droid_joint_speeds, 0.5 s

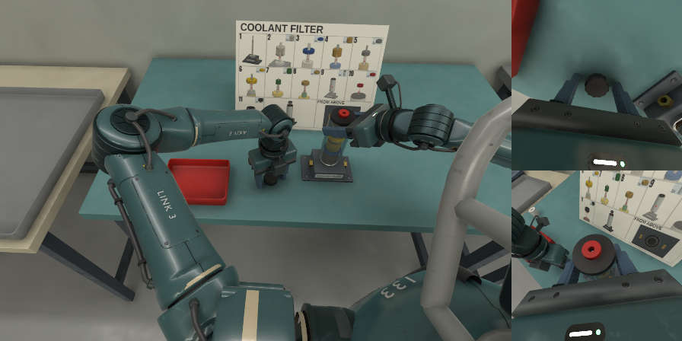R joints 82 29 -78 107 -128 53 40, 532 47 1018, 58 59 -56, 72 -69 1, 56. L joints 108 39 -124 100 -79 66 81, 470 196 865, 0 0 -100, 45 -89 0, 61. Torso joints 348. Base. Camera 34 207 1483, 60 4 -80, 6 -100 0

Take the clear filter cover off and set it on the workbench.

[0.28, -0.06, 0.19, -0.10, 0.38, 0.22, -0.13, 0.56, 0.18, 0.07, 0.15, 0.00, 0.15, 0.27, -0.49, 0.45, 0.000, 0.000, 0.000, 0.000]
